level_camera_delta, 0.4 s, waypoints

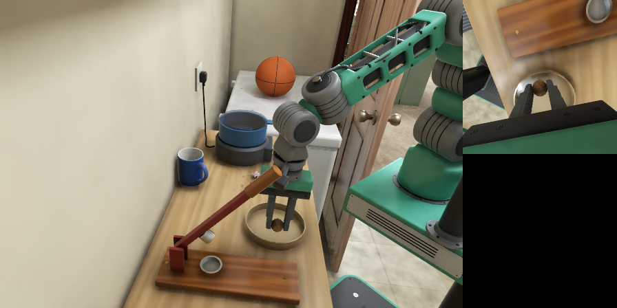R 139 523 578, -1 100 0, -99 -1 12, 29. Camera 588, 3 50 86, 100 -6 0

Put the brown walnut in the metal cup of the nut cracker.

R501465489500500500492
